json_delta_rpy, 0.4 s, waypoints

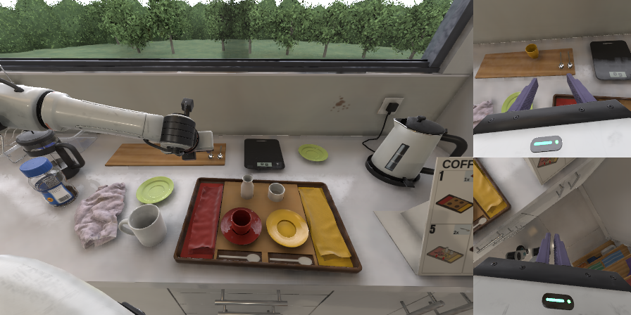R 325 -302 149, 14 -5 -99, -31 -95 0, 10. L 538 382 152, 60 39 -70, 54 -84 0, 76. Base. Head 26 39. Camera 147 38 527, 70 34 -63, 44 -90 0

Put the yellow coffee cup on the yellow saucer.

{"right": {"position": {"x": 0.3, "y": -0.2, "z": -0.1}}, "left": {"position": {"x": 85.6, "y": 137.0, "z": -28.8}, "rotation": {"roll": 0.3, "pitch": -0.2, "yaw": 8.6}}}
